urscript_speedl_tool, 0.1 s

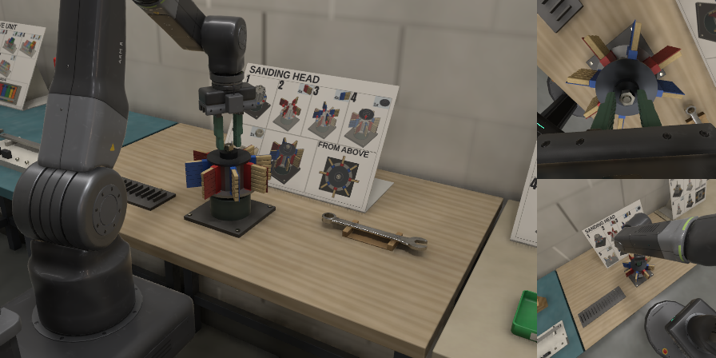R -82 426 1103, 0 100 0, 89 0 45, 29. Base. Camera 603, 0 42 91, 100 -1 0

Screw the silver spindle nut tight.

speedl(in_tool([0.003, 0.004, -0.002, 0.00, -0.01, -1.91]), a=5)
rq_move(188)
set_base([0.000, 0.000, 0.00])
